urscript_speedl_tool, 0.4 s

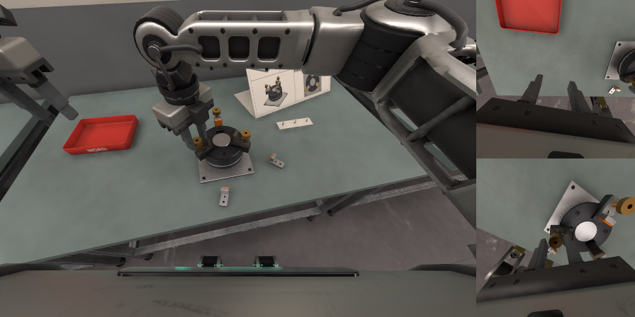R -103 296 264, 0 100 0, 56 0 83, 33. L -370 210 259, 0 100 0, 100 0 0, 50. Base. Head 0 55. Camera 1293, 0 82 57, 100 0 0

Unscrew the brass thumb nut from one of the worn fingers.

speedl(in_tool([0.000, 0.000, 0.000, 0.00, 0.00, 0.11]), a=5) # right
rq_move(167) # right
speedl(in_tool([0.000, 0.000, 0.000, 0.00, 0.00, 0.00]), a=5) # left
rq_move(139) # left
set_base([0.000, 0.000, 0.000])
set_head([0.00, 0.00])
